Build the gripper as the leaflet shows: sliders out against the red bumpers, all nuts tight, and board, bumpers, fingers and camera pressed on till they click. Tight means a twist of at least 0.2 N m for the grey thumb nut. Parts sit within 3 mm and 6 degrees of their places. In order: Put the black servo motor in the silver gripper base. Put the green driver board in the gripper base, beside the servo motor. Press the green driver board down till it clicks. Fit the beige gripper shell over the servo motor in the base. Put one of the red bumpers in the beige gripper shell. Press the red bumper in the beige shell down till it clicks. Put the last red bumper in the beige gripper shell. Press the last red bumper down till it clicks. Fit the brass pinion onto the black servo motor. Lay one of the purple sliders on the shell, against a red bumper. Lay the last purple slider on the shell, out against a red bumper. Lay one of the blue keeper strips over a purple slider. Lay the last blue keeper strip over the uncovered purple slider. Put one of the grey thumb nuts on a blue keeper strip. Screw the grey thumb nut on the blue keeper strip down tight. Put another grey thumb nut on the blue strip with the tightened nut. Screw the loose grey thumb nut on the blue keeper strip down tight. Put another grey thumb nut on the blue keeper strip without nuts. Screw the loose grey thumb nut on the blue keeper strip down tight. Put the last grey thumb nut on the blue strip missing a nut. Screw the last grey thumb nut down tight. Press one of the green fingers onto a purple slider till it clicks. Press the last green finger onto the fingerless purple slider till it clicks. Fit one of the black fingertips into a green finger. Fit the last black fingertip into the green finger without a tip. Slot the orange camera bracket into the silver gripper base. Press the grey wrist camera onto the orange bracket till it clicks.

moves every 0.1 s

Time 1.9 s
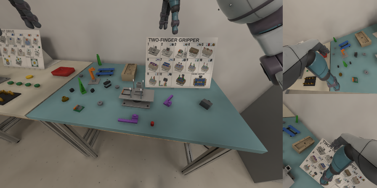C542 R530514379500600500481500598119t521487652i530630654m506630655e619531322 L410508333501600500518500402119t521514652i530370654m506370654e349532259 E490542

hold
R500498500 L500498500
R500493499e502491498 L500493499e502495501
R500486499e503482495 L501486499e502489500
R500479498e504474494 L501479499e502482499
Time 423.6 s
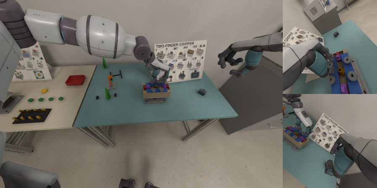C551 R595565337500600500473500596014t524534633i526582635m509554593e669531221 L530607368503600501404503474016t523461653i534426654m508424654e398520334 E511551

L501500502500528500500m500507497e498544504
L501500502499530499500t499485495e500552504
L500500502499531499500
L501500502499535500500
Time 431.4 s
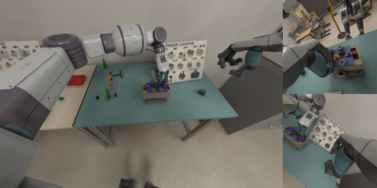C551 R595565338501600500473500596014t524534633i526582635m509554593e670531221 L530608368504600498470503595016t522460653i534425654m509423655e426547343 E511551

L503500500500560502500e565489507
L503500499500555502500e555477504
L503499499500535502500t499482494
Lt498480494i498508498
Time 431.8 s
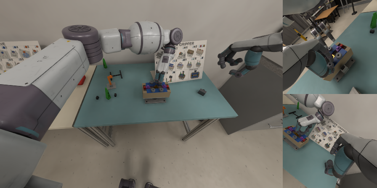C551 R595565338500600500473500596014t524534633i526582635m509554593e669531221 L530608368502600497530502595016t523461652i534424654m509423654e445541345 E511551

L501500499
hold
Lt499482494
Lt500491498i499504499m500505498e502493500
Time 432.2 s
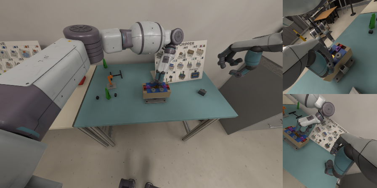C551 R595565338500600500473500596014t524534633i526582635m509554593e670531221 L530608368501600497530502595016t522461653i534425654m509423654e446541345 E511551

Lt501500500i500499500m500501500
L502500499500499500500m500499500e502489500
Lt500501500i500499500e502489500
L501500500500485500500i500499500m500499500
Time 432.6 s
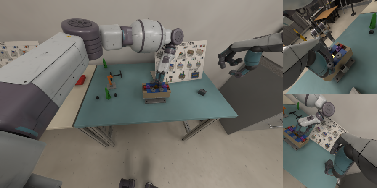C551 R595565338500600500473500596014t524534633i526582635m509554593e670531221 L531608368501600498529502596020t523463653i534423655m509422655e447536345 E511551

L500500499500465500500t499501500i500499500m500498500e471500500
L499499500500448500500t499502500i499498500m500497500
L498497500500442499500t499502499i499498499
L498497500500440499500t500502499
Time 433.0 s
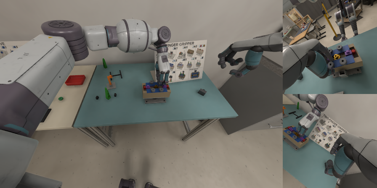C551 R595565337500600500473500596014t524534633i526582635m509554593e670531221 L531607368500600499460501591025t522465653i533420654m509419655e431537344 E511551

L498498499499440498500t500501500e433498487
L499499499499443498500i500499501m500499500
L499498499500448497500e446482484
L499499499500453498500
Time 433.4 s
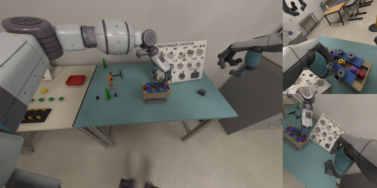C551 R595565338500600500473500596014t524534633i526582635m509554593e670531221 L530607369501600499407501538027t521466653i533419655m509418655e409534339 E511551

L499499499500460498500i500499500e468473487
L500500499501467498500
L500500499501470499500e489462491
L500499499501471499500
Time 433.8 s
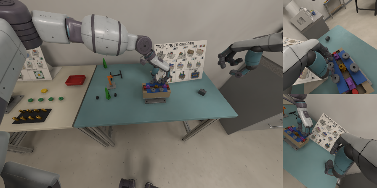C551 R595565337500600500473500596014t524534633i526582635m509554593e670531221 L530607368502600500400502491027t521466653i533418655m509418655e401521335 E511551

L500499499501473499500e505455494
L500501498500476499500
L500500499500477500500e505480497
L499501499500477500500e496502499
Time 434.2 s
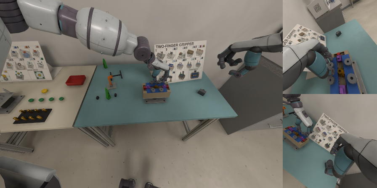C551 R595565338500600500473500596014t524534633i526582635m509554593e669531221 L530607368502600499409502459027t521466653i533418655m509418655e403507333 E511551

Re500504500 L500500500501476500500e492521502
L501498501501471500500e490536504
L501499500501464500500e498549508
L500502499501459500500
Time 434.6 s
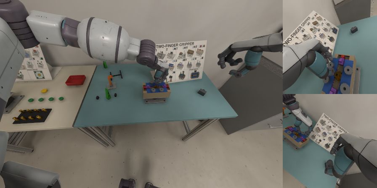C551 R595565337500600500473500596014t524534633i526582635m509554593e670531221 L530607368502600500435501424027t521466653i533418655m509418655e400520335 E511551

L501501500501454501500
L503499500501449501500e542505515
L503502499501445501500
L502502499501444502500e561505516
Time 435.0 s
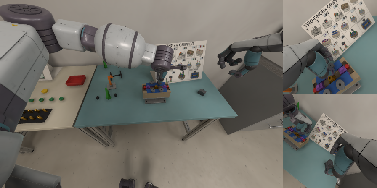C551 R595565338500600500473500596014t524534633i526582635m509554593e669532222 L530608368503600501501501400027t521466653i533418655m509418655e413527340 E511551

L500504499500460503500
L500501499501481503500
hold
hold
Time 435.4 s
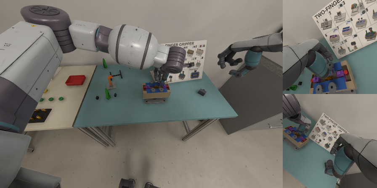C551 R595565338500600500473500596014t524534633i526582635m509554593e669532221 L530608368501600502527501404027t521466653i533418655m509418655e425528343 E511551

hold
L501501500t500498500i500503500m500503500
L501501501499501500500t500495500i500505500m500505500
Lm500505500
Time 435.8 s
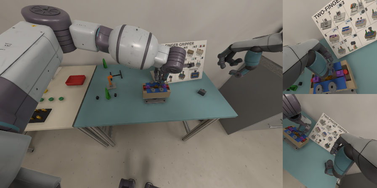C551 R595565338500600500473500596014t524534633i526582635m509554593e669532221 L530608368500600501527501404022t522463653i533421655m509421655e425528343 E511551

L499500500500505500500t500496500i500505500m500502500
L499500499500523500500t500496499i500502499m500502499e477495495
L499501500500543500500t501486496i499506498m500507497
L498500500500554500500t502478492i499510496m499511495e444494485
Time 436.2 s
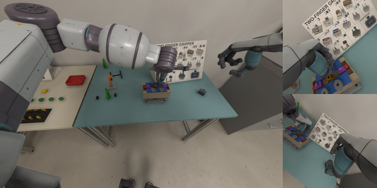C551 R595565338500600500473500596014t524534633i526582635m509554593e669532222 L530608368500600501488501401018t522461653i533424654m509423654e417527341 E511551

L498500500500555499500t502478492m499511495
L499500501500549498500t501477492i498511496m499512495e458496485
L499500501499543498500e470485487
L499500501499539499500t500477492m500512495
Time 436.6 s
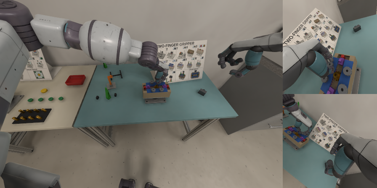C551 R595565337500600501473500596014t524534633i526582635m509554593e670532221 L530608367501600501429501429016t523460652i533424654m508423654e401523335 E511551

L500499501499535499500
L499500501499530499500e493492496
L499500502499528499500
L500499502499527499500
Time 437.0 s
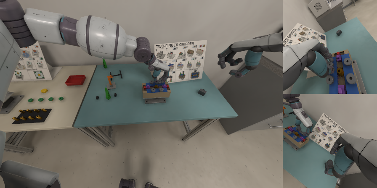C551 R595565338500600500473500596014t524534633i526582635m509554593e670532221 L530608368502600501406502465016t523460652i533425654m509423654e399519334 E511551

L501499502499527499500t500478493i499510497m499512496e496526502
L501500502500529499500e495547503
L501500501500531499500e500553504
L501500501499531499500t500479493i498508498m500510496
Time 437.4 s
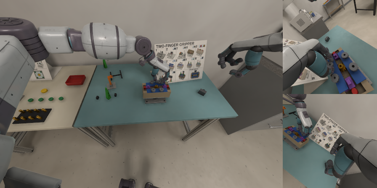C551 R595565337500600501473500596014t524534633i526582635m509554593e670532221 L530607368503600501400503504016t523460653i534425654m508424654e398533335 E511551

L501500502499534500500
L502500501499540501500t499481494m500509496
L502500501500546501500t499482494m500509496e542519514
L502500501499552501500t498482494i499508497
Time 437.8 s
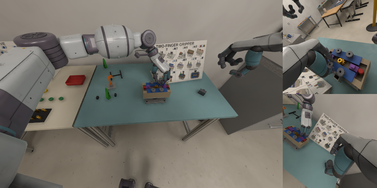C551 R595565338501600500473500596014t524534633i526582635m509554593e670532222 L530608368503600500418503558016t523461653i534425654m508424654e408544339 E511551

L502500501499557501500t498483494e561506515
L503500501499559501500t498483495
L503500501500560501500i498507498e568495511
L503500500500560502500t499482494
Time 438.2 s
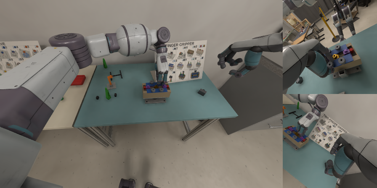C551 R595565338501600500473500596014t524534633i526582635m509554593e670532222 L530608369503600498486503599016t522460653i534425654m508423654e431547344 E511551

L503500499501557502500e558477505
L503500499501539502500e540476503
L503500499501518502500
hold
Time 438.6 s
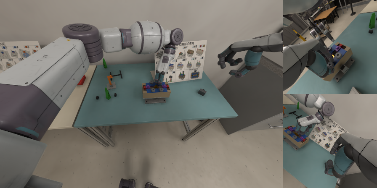C551 R595565338500600500473500596014t524534633i526582635m509554593e669532222 L530608369501600498531502595016t522460652i534424654m508424654e446540345 E511551

L501500499
hold
Lt499490497i499505498m500505498
L502500499500499500500t500499500i500501500m500501500
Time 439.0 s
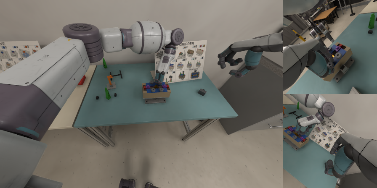C551 R595565337500600500473500596014t524534633i526582635m509554593e670532221 L530608368501600498531502595017t522461653i534424654m508423654e446540345 E511551

Lt500501500i500499500m500499500
L501500499500499500500
L501500499500489500500t500501500i500499500m500499500
L501500499500469500500i500499500m500499500e476503500
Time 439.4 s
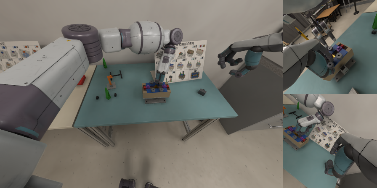C551 R595565338500600500473500596014t524534633i526582635m509554593e669532221 L530608368501600498520502598021t523463653i534422655m508422654e445540345 E511551

L500499500500451500500t499502500i500497500m500497500
L498498500499443499500e443502495
L497498500499440498500i499498500
L498498500500440498500t500500499i499500500e433496488
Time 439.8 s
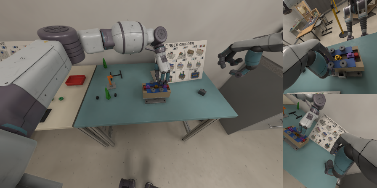C551 R595565338500600501473500596014t524534633i526582635m509554593e670532221 L531607368501600499445502583025t522465653i534419655m508419654e426541343 E511551

L498499499500442498500i500499500m500499500
L499498499500447498500t500501500e446484485
L499499499500451498500
L500499499500458498500m501499500e466474487
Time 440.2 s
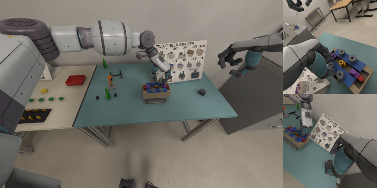C551 R595565338500600501473500596014t524534633i526582635m509554593e670532221 L530607369501600499403501526027t522466653i534419655m508419654e405534338 E511551

L500500499500465498500
L500499500501470498500e487467492
L500500499501471499500
L499500499501472499500
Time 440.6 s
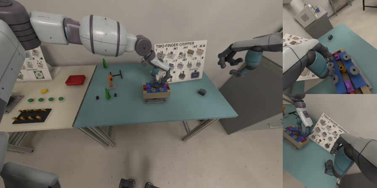C551 R595565337500600500473500596014t524534633i526582635m509554593e670532221 L530607368502600500401502483027t522466653i534419655m509418654e400522334 E511551

L499500499501473499500
L499500499501474499500e498491497
Re500497499 L500500499500475500500e494513500
L500501500500472500500e492530502
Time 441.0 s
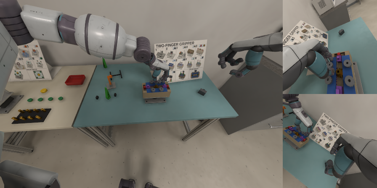C551 R595564337500600500473500596014t524534633i526582635m509554593e669532221 L530607367502600499414502449027t522466653i534419655m509418654e399517334 E511551

L500497502501467500500e501527504
L500502499501463500500
L502501499501459501500e521510510
L502500500501453501500
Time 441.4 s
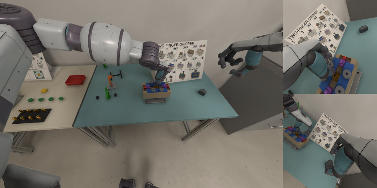C551 R595565337500600500473500596014t524534633i526582635m509554593e670531221 L530607368503600500452501413027t522466653i534419655m509418654e401526336 E511551

L502500500501448501500e548503516
L501504500501444502500e559505518
L502501500501447502500e560504515
L501501499501466503500
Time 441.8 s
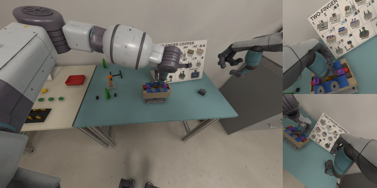C551 R595565337500600500473500596014t524534633i526582635m509554593e669531221 L530608367503600500522500403027t522466653i534419655m509418654e420529342 E511551

L501499500501486503500
hold
hold
L499499500
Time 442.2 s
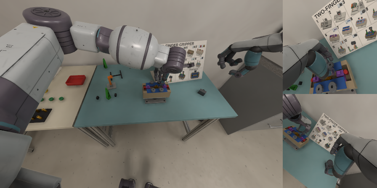C551 R595565338500600500473500596014t524534633i526582635m509554593e670531221 L531608368500600501527501404027t522466653i534419655m509418654e426529343 E511551

hold
Lt500499500i500502500m500502500
L500500500500501500500t500496500i500505500m500505500
hold
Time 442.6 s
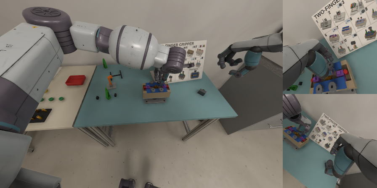C551 R595565338500600500473500596014t524534633i526582635m509554593e669531221 L530608368500600501527501404022t522464653i534422655m509421654e425529343 E511551

L500500500500501500500i500505500m500505500
L500500500500506500500t499500501i500501500m499500500
L500501500500525500500t500492498i499505498m499504498e474496495
L499501500500544500500t501482495i498509497m499509496
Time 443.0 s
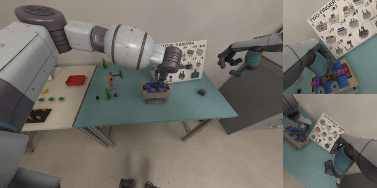C551 R595565337500600500473500596014t524534633i526582635m509554593e669531221 L530608367500600501505501400018t522462653i534425654m508422654e421528342 E511551

L498500500500554499500t502477492i498511496m500511495e445496485
L497499500500554499500t502476491i498511496m500512495
L498499501500549498500t502477492e458493484
L499500501499543499500t501477492i498512496m499513495e471484487
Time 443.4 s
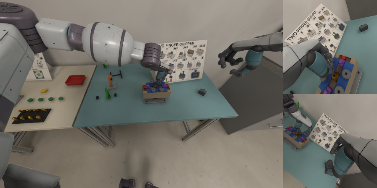C551 R595565337500600501473500596014t524534633i526582635m509554593e670531221 L530608367501600502438502421016t523460652i534425654m509423654e403526336 E511551

L499500501499538499500
L499500501499534499500e490487494
L499500502499531498500
L499500502499529499500
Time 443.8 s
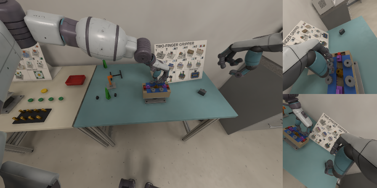C551 R595565337500600500473500596014t524534633i526582635m509554593e669531221 L530607368502600501410502457015t523460652i534426654m508424654e398520334 E511551

L500499502499527499500
L501500502499528500500e499528503
L501500502499530500500e498550504
L501500502499532499500
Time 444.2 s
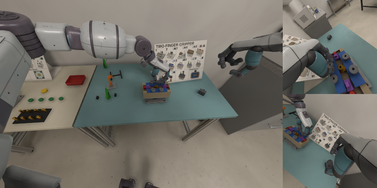C551 R595565337500600501473500596014t524534633i526582635m509554593e670531221 L530607368502600500400502496015t523461653i534426654m508424654e398529335 E511551

L501500502499532499500t499476492m500511496
L501499502500536500500
L502500501500542500500
L502500502499548500500e544520514
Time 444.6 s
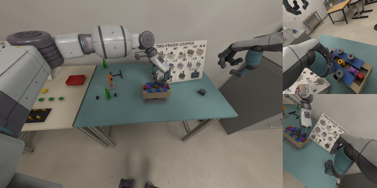C551 R595564337501600501473500596014t524534633i526582635m509554593e670531221 L530607368503600500412503547015t523461653i534426654m508424654e404543338 E511551

L502500502499554501500
L503500501500558501500e564505515
L503500500500560501500
L503500500500560502500e568494510
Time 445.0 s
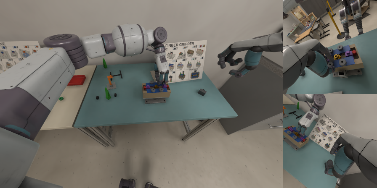C551 R595565338500600500473500596014t524534633i526582635m509554593e669531221 L530608368504600498472503596015t527460653i534424654m508425654e426547343 E511551

L502501499500560503500t495477491i497514495e565489507
L502500499500553503500e554476504
L501500500500533502500t491477491m501507497
L500500500
